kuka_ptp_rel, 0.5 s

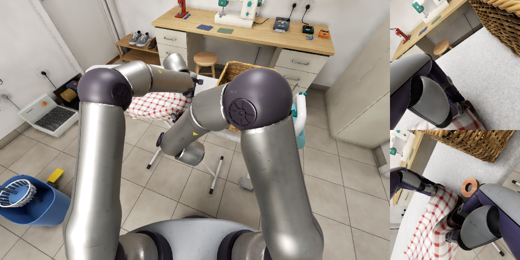R joints -46 46 121 54 -53 79, 509 78 930, 72 68 -14, 50 -66 -56, 0, tips 16 41 138, 23 56 138, 5 54 138, -12 53 134. L joints -23 49 85 -58 23 50, 674 13 913, 4 -1 -100, -96 28 -4, 0, tips 14 -38 135, 22 -50 136, 5 -52 138, -12 -52 134. Camera 44 0 1436, 61 0 -79, -1 -100 0

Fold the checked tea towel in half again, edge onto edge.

R: GRIP(0.6)
L: PTP_REL {A1 -0.99, A2 -2.13, A3 -2.11, A4 9.00, A5 2.50, A6 -9.93}
